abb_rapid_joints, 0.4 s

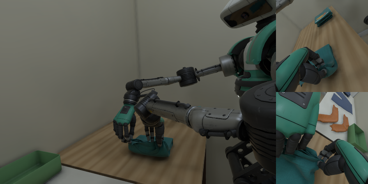R joints 81 7 -81 65 85 -62 -25, 530 115 870, -2 -12 -99, 18 97 -13, 2, tips 16 43 123, 22 60 126, 3 59 126, -13 53 122, -28 56 109. L joints 55 67 -63 117 103 -51 -49, 403 128 870, 2 -15 -99, -13 98 -15, 3, tips 16 -42 122, 20 -61 126, 4 -59 125, -13 -54 122, -28 -56 110. Torso joints 247. Base. Camera 258 718 1160, 35 -93 -15, -94 -34 -6
T_ROB_R: MoveAbsJ [80.7,6.7,-80.7,65.1,84.5,-62.3,-25.2], vmax, fine, tool0;
T_ROB_R: g_MoveTo 1.9;
T_ROB_R: Set_thumb [15.9,42.6,122.6];
T_ROB_R: Set_index [21.7,60.2,125.7];
T_ROB_R: Set_middle [3.4,58.8,125.7];
T_ROB_R: Set_ring [-12.9,53.2,122.0];
T_ROB_R: Set_little [-28.0,55.6,109.5];
T_ROB_L: MoveAbsJ [55.0,66.9,-63.4,116.5,103.4,-50.8,-48.7], vmax, fine, tool0;
T_ROB_L: g_MoveTo 2.7;
T_ROB_L: Set_thumb [15.6,-42.1,122.0];
T_ROB_L: Set_index [20.4,-60.8,125.6];
T_ROB_L: Set_middle [4.5,-58.8,125.2];
T_ROB_L: Set_ring [-12.8,-54.4,122.3];
T_ROB_L: Set_little [-27.6,-55.7,109.6];
Set_torso [247.0];
Set_base [0.0,0.0,0.0];

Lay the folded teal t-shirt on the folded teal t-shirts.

T_ROB_R: MoveAbsJ [80.9,10.8,-79.1,69.8,85.7,-63.5,-25.9], vmax, fine, tool0;
T_ROB_R: g_MoveTo 0.0;
T_ROB_R: Set_thumb [17.9,62.6,113.6];
T_ROB_R: Set_index [20.4,45.5,120.3];
T_ROB_R: Set_middle [4.2,51.1,122.1];
T_ROB_R: Set_ring [-12.9,53.0,122.0];
T_ROB_R: Set_little [-27.0,54.6,109.5];
T_ROB_L: MoveAbsJ [57.6,64.5,-63.3,117.8,101.2,-53.6,-44.7], vmax, fine, tool0;
T_ROB_L: g_MoveTo 0.0;
T_ROB_L: Set_thumb [17.7,-60.3,113.9];
T_ROB_L: Set_index [19.9,-44.9,119.7];
T_ROB_L: Set_middle [4.1,-52.7,122.7];
T_ROB_L: Set_ring [-12.7,-53.6,122.0];
T_ROB_L: Set_little [-27.5,-55.6,109.6];
